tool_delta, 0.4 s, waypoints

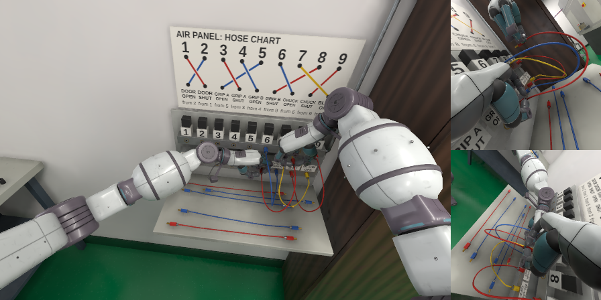R 251 466 513, 22 96 17, -96 18 22, 0, tips 24 45 133, 28 72 136, 9 55 79. L 175 597 597, 60 79 14, -80 60 -4, 3, tips 24 -42 133, 27 -75 135, 9 -54 92. Base. Camera 708, 3 63 78, 100 -4 0

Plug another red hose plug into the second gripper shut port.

R467480510500501500500t501508496i501492496m500500500 L507508471500501500501t500500500i500500500m500500500 B500500500
